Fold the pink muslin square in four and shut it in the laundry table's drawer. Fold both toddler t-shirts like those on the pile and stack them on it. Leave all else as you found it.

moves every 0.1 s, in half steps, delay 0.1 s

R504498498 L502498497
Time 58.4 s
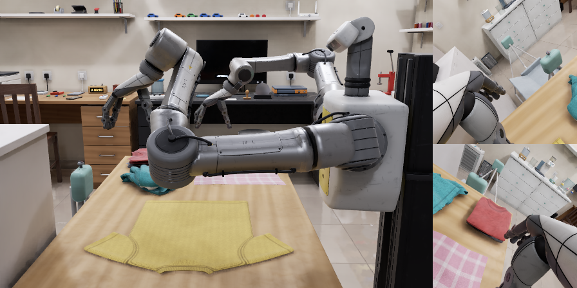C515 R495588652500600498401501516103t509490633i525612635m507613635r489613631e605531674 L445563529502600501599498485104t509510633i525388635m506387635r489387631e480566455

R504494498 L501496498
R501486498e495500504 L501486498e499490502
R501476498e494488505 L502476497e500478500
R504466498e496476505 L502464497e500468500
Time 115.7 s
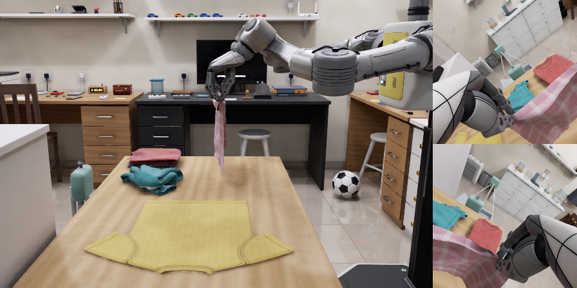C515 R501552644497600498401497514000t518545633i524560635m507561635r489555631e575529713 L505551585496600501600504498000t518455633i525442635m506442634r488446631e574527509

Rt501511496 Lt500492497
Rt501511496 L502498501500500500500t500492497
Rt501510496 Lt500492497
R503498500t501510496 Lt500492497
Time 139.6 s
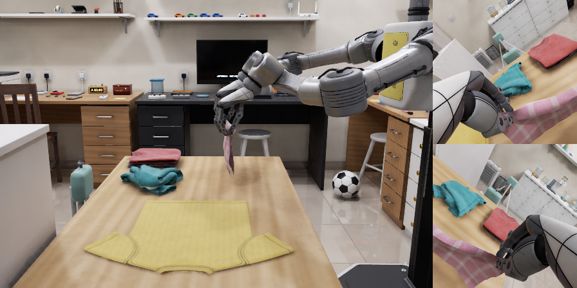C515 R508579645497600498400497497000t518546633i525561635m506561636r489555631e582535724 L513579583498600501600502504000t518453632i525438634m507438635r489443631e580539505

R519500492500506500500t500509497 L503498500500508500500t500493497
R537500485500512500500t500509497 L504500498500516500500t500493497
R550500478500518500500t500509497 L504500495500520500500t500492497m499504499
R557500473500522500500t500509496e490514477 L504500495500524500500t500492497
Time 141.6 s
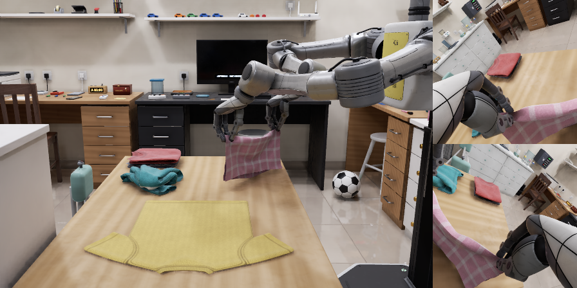C515 R553586626498600499417499555000t518546633i525561635m506561636r489555631e568522696 L512585581501600501579500439000t518454632i525439635m506440635r489443631e585532494

R480538525495500494500t500510497i499492498e504476521 L482538524497500498500t500492497
R479534527495500494500t500510497 L480536522497500498500t500492497
R479534530495500494500t500510497 L478536526497498498500t500492497
R477534533495500494500t501510496m500494498 L472534529497498498500t500492497
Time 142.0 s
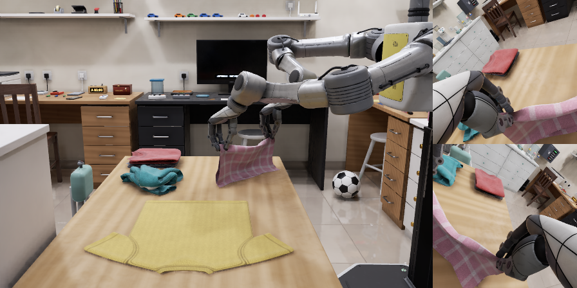C515 R548594631502600496417504555000t518546633i525560636m506561636r489555631e568517700 L507594585504600499579497439000t518454632i525439635m506440635r489443631e581537501

R471536533495500494500t501511496i499491497r500499500 L473534532497500498500t500492497
R470536532493500492500t501511496e519530540 L474532530497500498500t500492497
R470536532493500492500t501511496e519528538 L474532530495500496500t500492497
R471536533493500492500t501511496 L473530532495500496500t500492497
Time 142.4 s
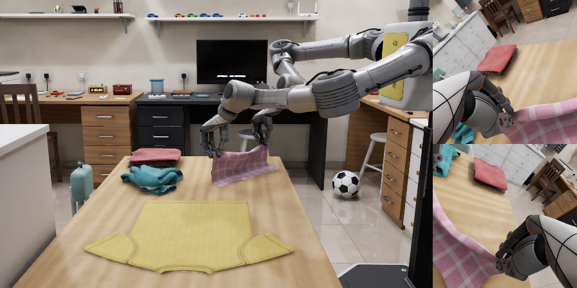C515 R542602638508599493417511555000t518546633i525560636m507561636r489554631e572522708 L501601592507600497579493439000t518454632i525439635m506440635r489443631e577540511

R471534531492500491500t501511496 L473532535497500498500t500492497
R469530529492500491500t501511496 L471532533497500498500t500492497
R471530531493500489500t501511496 L473532532495500496500t500492497
R470528532493500489500t501511496 L473530532495500496500t500492497
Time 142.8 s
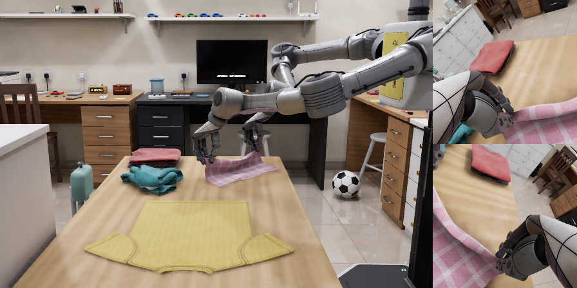C515 R536610644516598488418520554000t518546633i526560636m507561636r489554631e575525714 L495609599511599494579488439000t518454632i525439635m506440635r489443631e572543523

R473526528492500491500t501511496 L475526529495500496500t500492497
R478522526493500492500t501511496 L479520527495500496500t500492497
R480516522493500492500t501511496 L483514522495500496500t500492497
R484514518493500492500t501511496 L485514519497500498500t500492497
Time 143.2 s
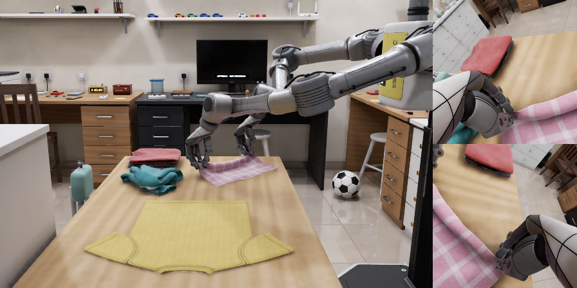C515 R530616650523596483420529552000t518546633i526560636m507561636r489554631e577527718 L489614605515598491578483440000t518454632i525439635m506440635r489443631e568544537

R488512516493500492500t501511496 L488512516497500498500t500492497
R489510514495500491500t501511496e500498500 L489508514497500498500t500492497
R491506511496500492500t501511496 L491506511497500498500t500492497
R494504508t501511496 L494506508t500492497
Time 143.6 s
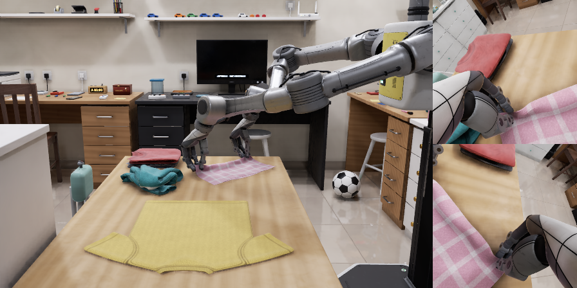C515 R527619653530593478422537551000t518546633i526560636m507561636r489554631e578528719 L486617608518598488577479440000t518454632i525439635m506440635r489443631e567544547

R498502503498500499500t501511496 L499502504498500499500t500492497
Rt501511496 Lt500492497
Rt501511496 L504496498t500492497
Rt501511496 Lt500492497
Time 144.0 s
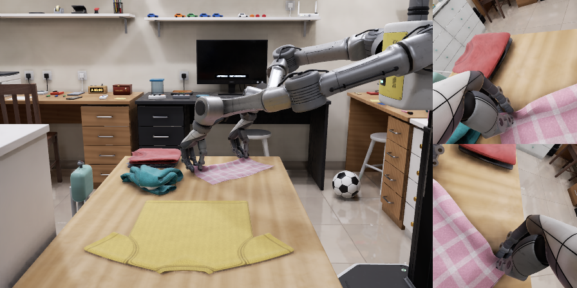C515 R527620654531592477423538550000t518546633i526560636m507561636r489554631e578528720 L486618609519597487577477440000t518454632i525439635m506440635r489443631e567544552

Rt501511496 Lt500492497
Rt501511496 Lt500492497
Rt501511496 Lt500492497
Rt501511496 Lt500492497
Rt501511496 Lt500492497
Rt501511496 Lt500492497
Rt501511496 Lt500492497
Rt501511496 Lt500492497
R502498501t501509496i498493497m500495497r500501500 Lt500494498i499505499m500503499
R499496504t500504498i499495498m500496498r500503500 L502496501t499499500i499503500m500501500r500498500
R496494505t499495501i499501500m500501499r500508500 L499494504t498508501i499497500m500496500r500492500
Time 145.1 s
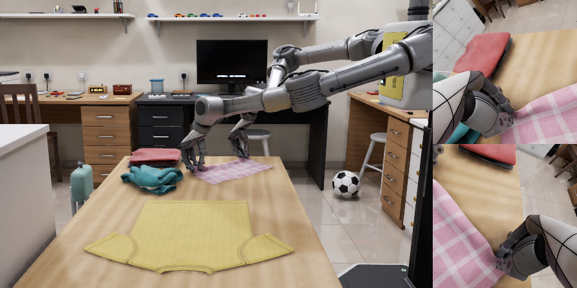C515 R527620654531592478423538550000t518546633i525560636m507561636r489554631e578528720 L486618609519597487577477440000t518454632i525439635m506440635r489443631e567544552

R495494506t499492501i500504500m500503499 L498492506t498510501i500494500m500495500r500491500
R494494508t499492501r500507500 L496492505t498509501i500495500r500494500
R494492508i500504500m500503500 L498492506
R495486506m500502500r500503500 L499486504t499504500i500497500m500497500r500497500
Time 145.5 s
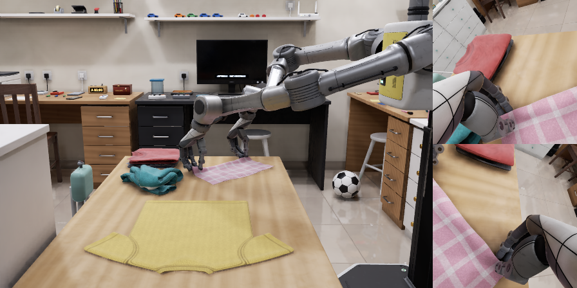C515 R525619655531592477423538550008t517539634i525563635m507563635r489562631e578527720 L484617610519597487577477440012t516463634i525435635m506435635r489435631e566543554

R498480503t500499500i500502500r500502500 L500478503r500497500
R499470502t499497500i500503500m500504500r500504500 L500470500t499503500i500496500m500496500r500496500
R496460502i500504500 L499462502
R496454502t499497500m500503500r500503500 L499454504t499504500i500496500m500496500r500496500
